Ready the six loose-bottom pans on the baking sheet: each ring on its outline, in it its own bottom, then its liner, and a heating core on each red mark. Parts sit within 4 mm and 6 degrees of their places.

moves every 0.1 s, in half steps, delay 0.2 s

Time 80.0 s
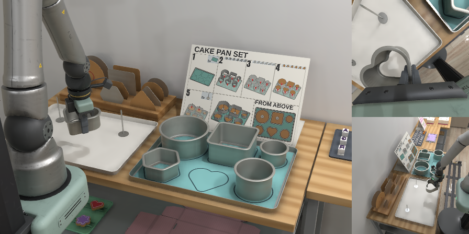C529 R426694579498600505543505410007e414557533

hold
R511498500
R525496497
R547498496
R568500497
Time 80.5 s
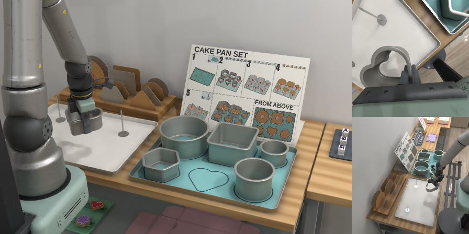C529 R429694579498600504543505410007e415557533

R585502497
R595500492
R593500485
R590500480
R588500471
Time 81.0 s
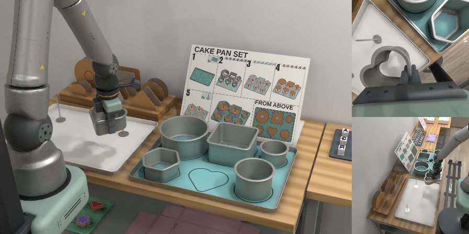C529 R454694576498600504543505410007e424559535

R587500463e545508491
R585500457
R580500456500500500500
R579502454
R583502453500500500500
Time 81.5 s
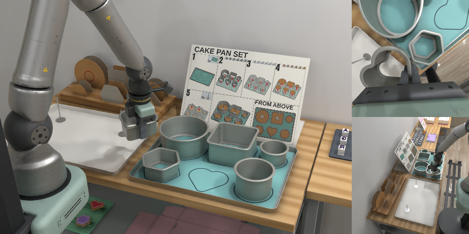C529 R476694567498600504543505410007e436561533

R582500454
R579498454
R579500454
R580500453
R579502457500500500500
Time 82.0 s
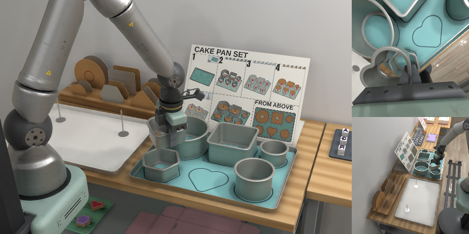C529 R498694554498600504543505410007e447565531

R572506461
R562510469
R552512473
R544522479
R538530481
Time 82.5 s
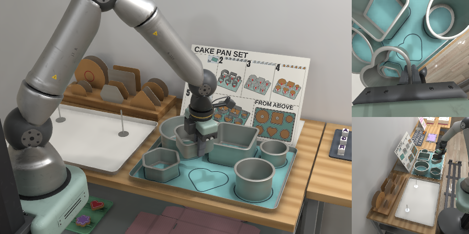C529 R517697544497600504543505410007e459571528

R530536487
R518536493
R511530494
R507520496
R503510497
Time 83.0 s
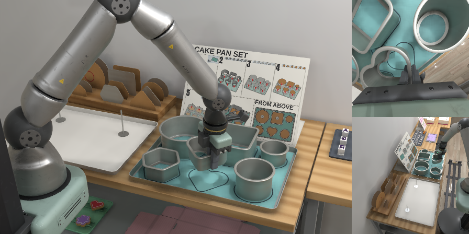C529 R524706541497600504544505410007e468578528

hold
R500498500
hold
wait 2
R500510500
R499520499
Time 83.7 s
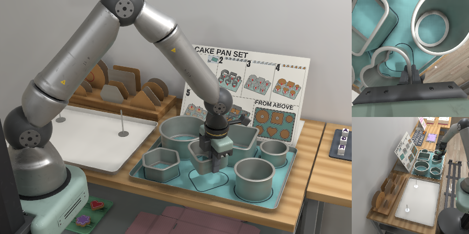C529 R525707540498600504543505410007e469579528

R499526499
R500528497501498501500
R500530497
R499528499
R499524501501500499500
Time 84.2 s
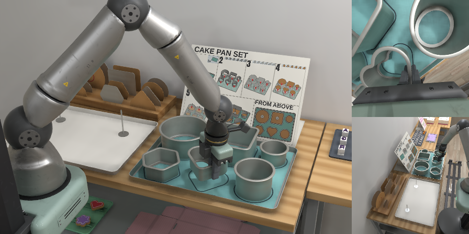C529 R525715540497600505544506410007e474583528

R500518500
R500514500
R501510501
R500508500
R499506499
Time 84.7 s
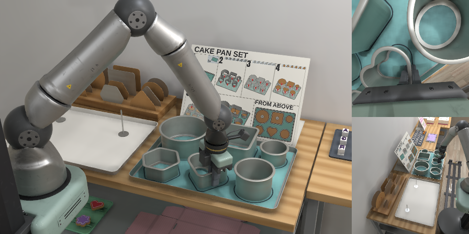C529 R525719540498600505544506411007e476586528

hold
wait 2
R500502500
R501502499
R501502499
hold
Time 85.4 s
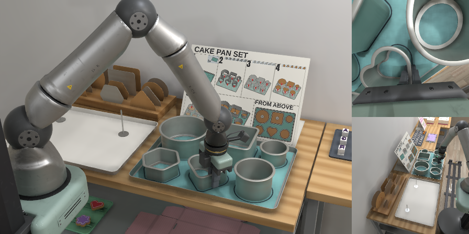C529 R524720540497600505544506410007e477586528

hold
R499502499500500500519
hold
R500500500
hold
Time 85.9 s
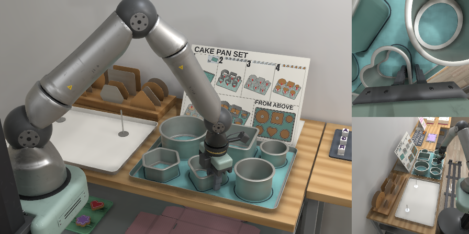C529 R524721539498600505544506410026e477586528

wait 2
R500488500
R500472497
R500450497
R501432499
R500416500
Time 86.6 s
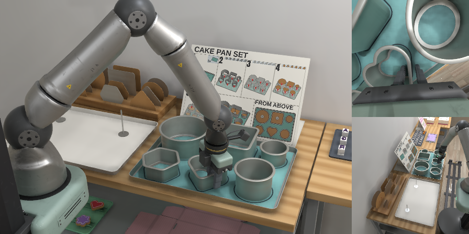C529 R524716539498600505544506410026e474583527

R496410504
R476422524
R458440545
R445462561
R441482568
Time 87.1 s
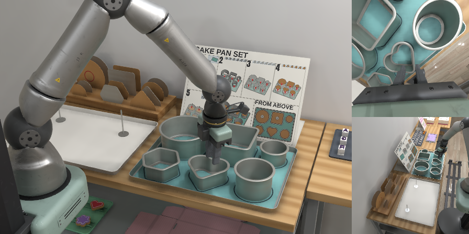C529 R521694543498600505544506410026e459570527

R438490574
R438490577
R438490577
R441490574
R441490574
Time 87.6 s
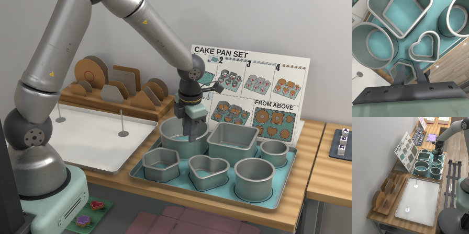C529 R502689565498600505544506410026e447565534

R441488577
R442484575
R442480572
R440482572
R437484575
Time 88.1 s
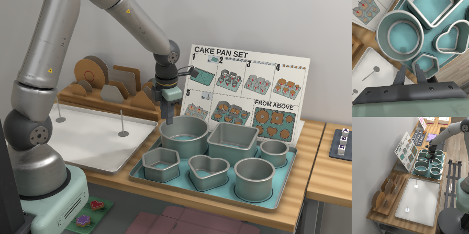C529 R488686583498600505544506410026e438563539

R440486578500502500500
R442490581500504500500
R445494581499508501500
R447496579499512501500
R447498582500516500500
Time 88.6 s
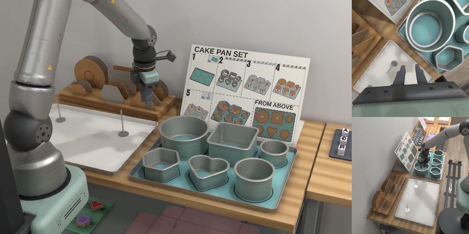C529 R471682605498600505542505409026e430564547

R447498585500520500503
R451500587497526500500
R455500585497530500495
R459500584497532500500
R464502579497534500500
